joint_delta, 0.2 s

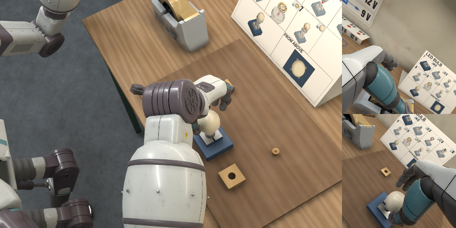R joints 106 68 -57 131 74 -75 33, 625 -214 133, 0 0 -100, 88 47 0, 68, tips 21 14 153, 34 102 155, 9 102 154. L joints 56 34 11 138 45 -84 91, 681 257 223, 50 -77 -40, -81 -58 10, 119, tips 21 13 152, 30 -130 154, 6 -130 154. Torso joints 279. Camera 460 -693 957, 9 53 -84, 92 -37 -14

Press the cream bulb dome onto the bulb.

R514513520501518490504512t500495500i500505500m500506500 L500500500501500499501500
